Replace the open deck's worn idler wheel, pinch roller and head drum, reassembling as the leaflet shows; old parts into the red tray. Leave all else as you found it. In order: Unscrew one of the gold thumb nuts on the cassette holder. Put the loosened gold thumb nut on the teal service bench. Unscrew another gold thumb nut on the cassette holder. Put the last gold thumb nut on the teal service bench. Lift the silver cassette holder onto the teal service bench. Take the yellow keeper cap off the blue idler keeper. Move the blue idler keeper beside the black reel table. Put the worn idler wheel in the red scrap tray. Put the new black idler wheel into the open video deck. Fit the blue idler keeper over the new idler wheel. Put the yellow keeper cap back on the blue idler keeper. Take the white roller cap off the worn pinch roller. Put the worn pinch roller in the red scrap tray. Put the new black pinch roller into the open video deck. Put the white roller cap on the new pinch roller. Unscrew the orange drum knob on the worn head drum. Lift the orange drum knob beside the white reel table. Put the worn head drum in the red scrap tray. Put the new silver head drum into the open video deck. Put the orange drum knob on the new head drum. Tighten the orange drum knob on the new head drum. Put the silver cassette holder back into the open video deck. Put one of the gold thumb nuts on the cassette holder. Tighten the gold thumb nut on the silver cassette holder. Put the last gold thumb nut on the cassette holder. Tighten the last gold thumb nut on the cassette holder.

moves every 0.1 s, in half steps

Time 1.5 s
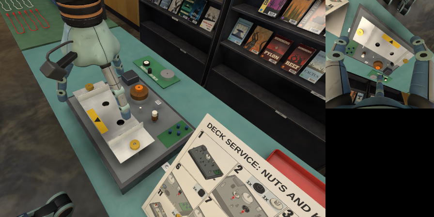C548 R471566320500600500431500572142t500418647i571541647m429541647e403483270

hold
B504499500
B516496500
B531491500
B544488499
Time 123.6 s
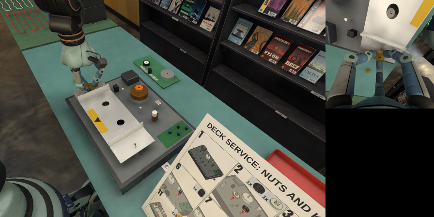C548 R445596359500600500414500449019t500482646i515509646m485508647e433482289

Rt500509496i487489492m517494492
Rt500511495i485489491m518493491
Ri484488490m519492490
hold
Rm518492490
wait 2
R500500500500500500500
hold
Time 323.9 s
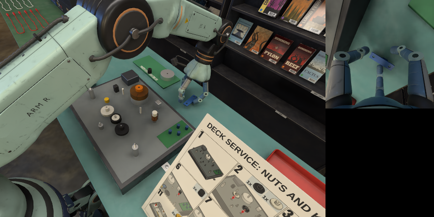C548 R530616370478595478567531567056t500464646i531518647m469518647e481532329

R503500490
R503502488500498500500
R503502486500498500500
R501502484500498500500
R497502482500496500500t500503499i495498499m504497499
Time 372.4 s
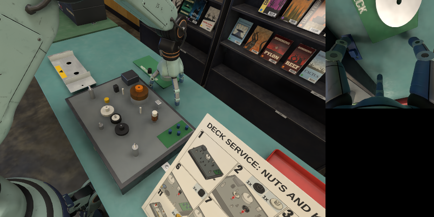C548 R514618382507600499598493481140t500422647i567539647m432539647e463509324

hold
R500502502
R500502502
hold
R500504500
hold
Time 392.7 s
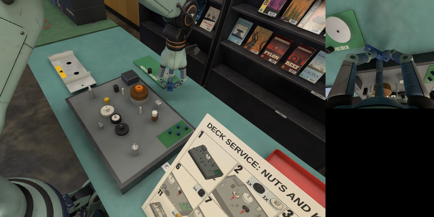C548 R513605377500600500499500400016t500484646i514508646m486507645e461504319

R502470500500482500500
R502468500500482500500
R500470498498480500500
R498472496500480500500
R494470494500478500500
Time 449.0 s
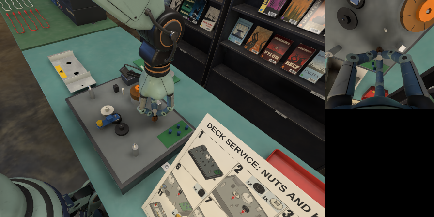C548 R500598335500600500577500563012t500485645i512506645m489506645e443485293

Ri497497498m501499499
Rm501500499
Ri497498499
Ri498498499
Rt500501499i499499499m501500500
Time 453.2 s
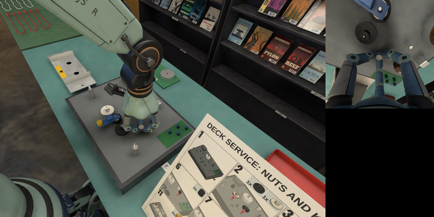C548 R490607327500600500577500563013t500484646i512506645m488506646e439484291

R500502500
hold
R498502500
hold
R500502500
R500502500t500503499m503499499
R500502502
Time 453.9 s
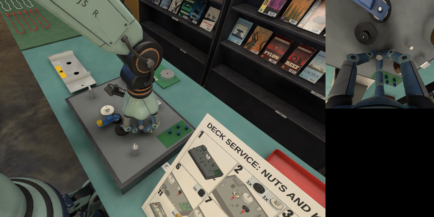C548 R490607327500600500577500563013t500484646i512506645m488506646e440484291

R500502502
Rm502498499
R500500500i497497499m503497499
Rt500503499
Rt500504498m503498498
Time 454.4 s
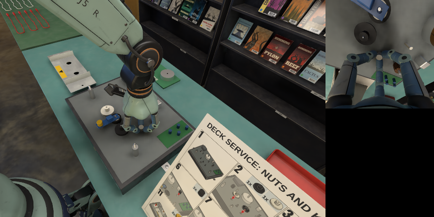C548 R490607327500600500577500563012t500484646i512506645m488506646e440484291

hold
hold
hold
Rt500503499i497498498m502498499
R500500498t500501500i499499500m501499500
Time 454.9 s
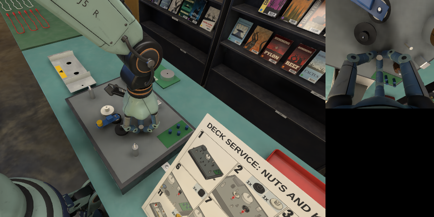C548 R490607327500600500577500563012t500485646i512506646m488506645e440484291

Rt500499500i501500500m499500500
R500500500t500498500i502501500m498501500
hold
hold
Rt500497500i503501500m497502500
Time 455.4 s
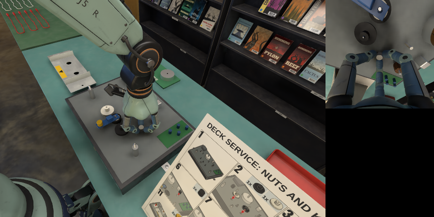C548 R490607327500600500577500563016t500483646i514507646m486507646e440484291

R500498500t500495500i505503500m495503500
Ri505503501m495503501
R500498500i504503501m496503501
Ri502502501
hold
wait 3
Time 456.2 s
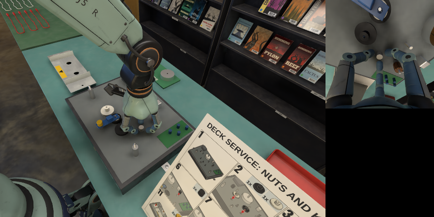C548 R490607327500600500577500563028t500478646i519511647m481511646e439484291

hold
R500492500
R502486500
R502486500
R500488500
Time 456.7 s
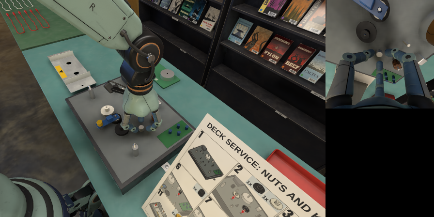C548 R490604327500600500577500563028t500478646i519511647m481511646e438483290

R498484500498502500500
R500478500
R500470500500500500500
R502464500
R509468507
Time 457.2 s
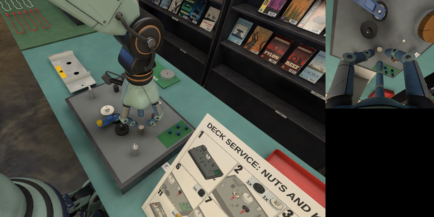C548 R491597327500600500578500563028t500478646i519511647m481511646e434482287

R519476519
R528488526
R532496528
R532500526
R528502522
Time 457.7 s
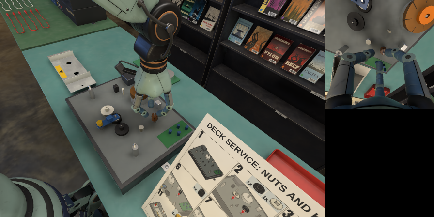C548 R498595334500600500578500563028t500478646i519511647m481511646e439484291

R517510515
R507518508
R502516502
R500510500
hold
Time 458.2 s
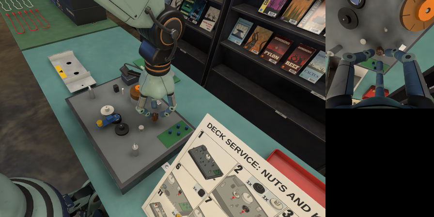C548 R500598335500600500578500563028t500478646i519511647m481511646e443485293

hold
R500500500
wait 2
R500502500
R500506500
R500510500
R498510502
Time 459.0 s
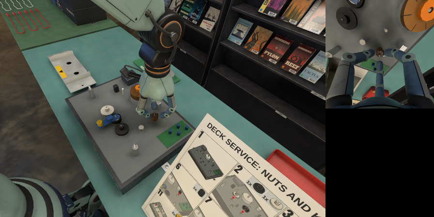C548 R500599335500600500578500563028t500478646i519511647m481511646e443485294

R498510502
R500510502
R500510500
R500508500
R500508500
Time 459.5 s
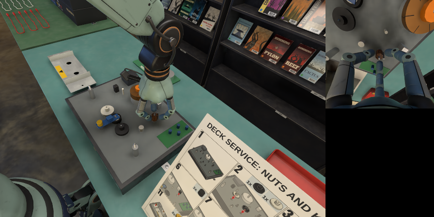C548 R500602336500600500578500563028t500478646i519511647m481511646e444486295

R500510502
R500508502
hold
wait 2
Rt500501500i497499499m502499499
Rt500503499i494497498m506497498
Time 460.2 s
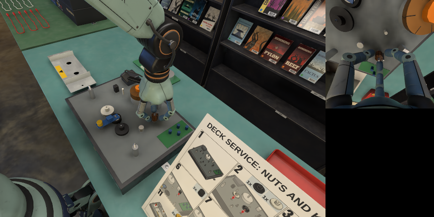C548 R500603336500600500578500563027t500478646i518510646m481511646e445486295

Rt500501500i498499499m502499499
Rt500503499i496498498m504498498
Rt500499501i500500501m499500501
Rt500502499i497498499m503498499
hold
Rt500501500i500500501m500500501
Rt500502500i498499500m502499500
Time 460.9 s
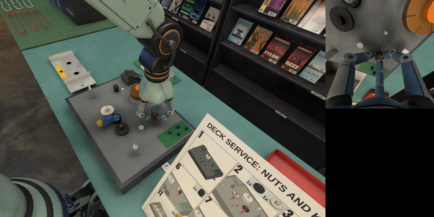C548 R500603336500600500578500563018t500481645i514508645m486508645e445486295

Rt500501500i499500500m501500500
Rt500502500i498499499m502499499
hold
hold
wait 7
R500498500t500502499
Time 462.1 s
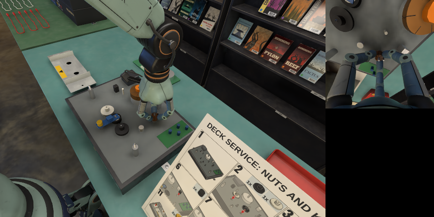C548 R500603336500600500578500563017t500482646i513508645m486508645e445486295

R500494500
R500490500i498499499
R498488500m502499499
R500488500
R500488500
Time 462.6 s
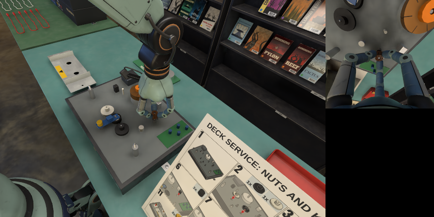C548 R500600336500600500578500563016t500483645i513508645m486508645e444486294

R500488500t500502499m502498499
R500488500
R502488500
R502490500i498499499m503498499
R500490500
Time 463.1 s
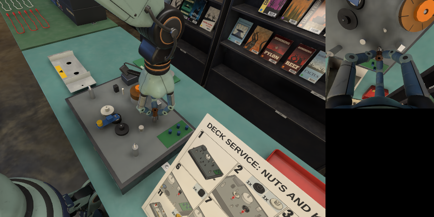C548 R500597336500600500578500563016t500483645i513508645m486508645e443485293

R500488500t500503499
R500488500
R498488500
Ri497498499
hold
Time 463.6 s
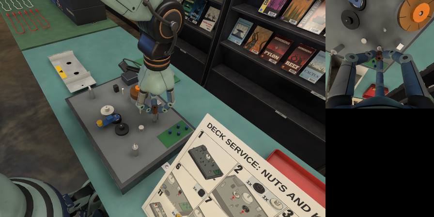C548 R499595336500600500578500563015t500483645i513507645m487508645e441484292

hold
R502496500500502500500
R502492502500504500500
R504486502500504500500
R506482504500504500500
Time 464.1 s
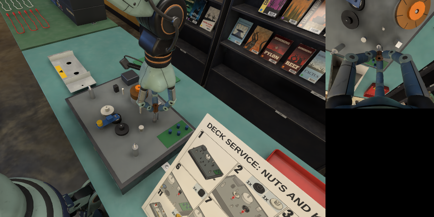C548 R500592336500600500579500561015t500483645i513507645m486508645e441484292

R515482507500504500500
R525486510500504500500
R535492514498506500500
R545498515500506500500
R551500519500506500500
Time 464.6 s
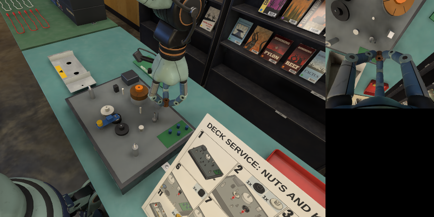C548 R509590339500600500582501557015t500483645i513507645m486508645e445486295

R556500522500506500500
R562500522500506500500
R567498520500506500500
R571500511500506498500
R570502503500508498500
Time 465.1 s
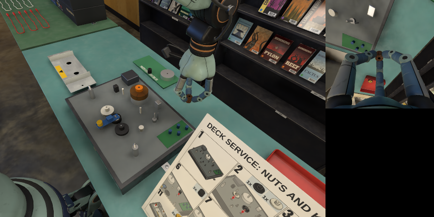C548 R527589344499600499585501552015t500483645i513507645m486508645e458493301

R570504491502508498500
R569506483502508498500
R568508475500506500500
R568508469500508500500
R564510464500508498500i497500499
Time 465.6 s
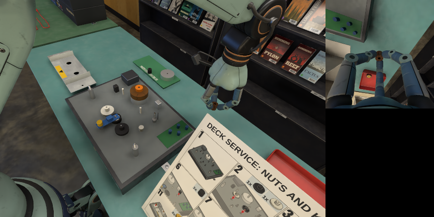C548 R546591338499600500589501545015t500483645i513507645m486508645e470501303

R557510458500508498500
R555510456500508498500
R555508456500506498500
R555510454500508500500
R553510454500508500500
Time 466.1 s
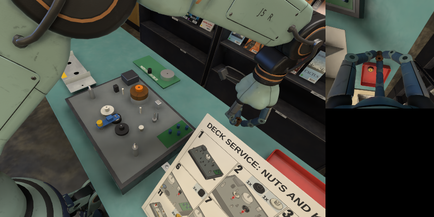C548 R561594326499600500592501539015t500483645i512508645m486508645e480508300

R553508454500508498500
R553506454500508498500i498498499m504499498
R553508454500506500500
R555510456500506500500
R557512454500508498500m503498499
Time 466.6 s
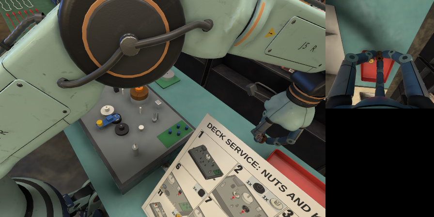C548 R575596313499600500595501533015t500483645i513507645m487508645e491518295

R557510452500508498500
R555514452500506500500
R551522456498506500500i497499499
R542536465498508498500
R529546478500506498500
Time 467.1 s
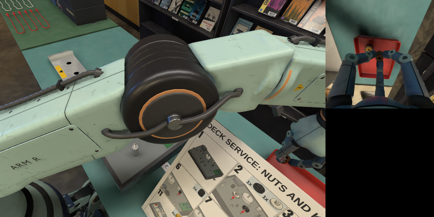C548 R588603302499600500597501526015t500483645i513508645m487508645e502535290

R517548487500506498500
R508546493500506500500
R502540498500506500500
R502532500
R500526500500504498500
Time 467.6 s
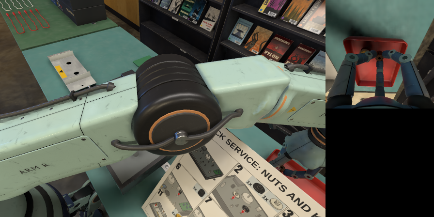C548 R590613301500600500598500522015t500483645i513508645m487508645e505541289

R500522500500506498500
R498512500500504500500
R498506502500504500500
hold
R500500500
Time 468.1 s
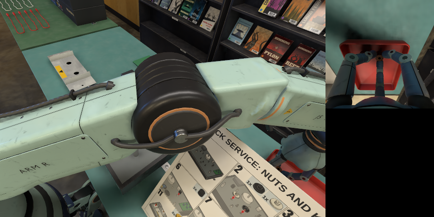C548 R590616301500600500598500518015t500483645i513508645m487508645e505540289

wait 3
R500502500
hold
R500504500
Rt500502500
R500502500
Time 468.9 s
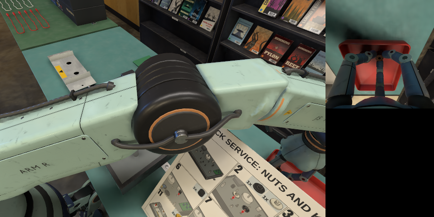C548 R590617301500600500598500518015t500483645i513508645m487508645e505541289

R500502498
R500504498t500502499i497499499
hold
R500502502
R502504502
